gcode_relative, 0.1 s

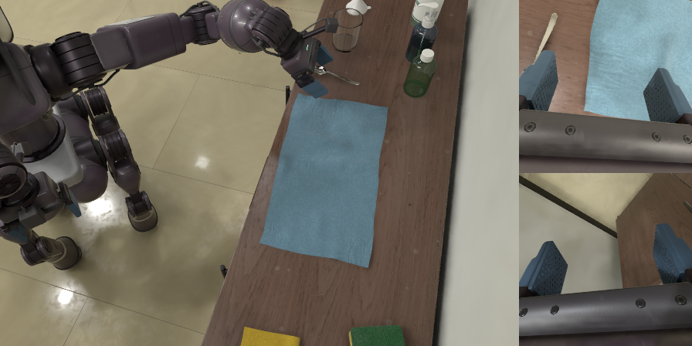R 588 75 955, 0 0 -100, 0 100 0, 94. L 502 738 909, 42 53 -74, 78 -63 -2, 94. Camera 1108 295 1691, -48 20 -85, 47 88 -5

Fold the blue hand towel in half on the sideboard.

T1 G91 G1 X0.1 Y-0.1 Z0.0
T2 G91 G1 X1.1 Y2.1 Z-7.4 A0.0 B0.0 C0.0 S54.0
